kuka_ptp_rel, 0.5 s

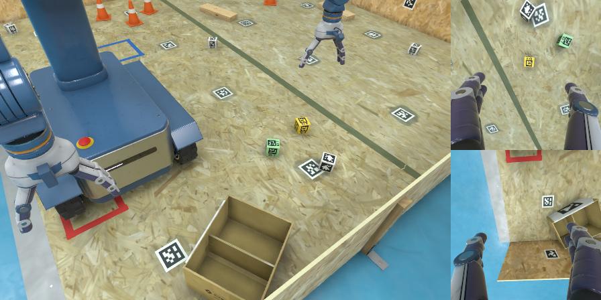R joints 115 -10 87 9 -27 -89, 559 -161 440, 0 0 -100, 0 100 0, 126, tips 0 -75 146, 12 74 147, -12 74 147. L joints 80 59 38 17 -45 -4, 360 731 346, 5 1 -100, -41 -91 -3, 126, tips 0 75 145, 12 -74 147, -12 -74 147. Torso joints 368. Camera 946 -107 881, -56 40 -72, 57 82 1

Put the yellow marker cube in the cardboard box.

L: PTP_REL {A1 -0.52, A2 -0.90, A3 -1.20, A4 -2.73, A5 -2.21, A6 2.93}
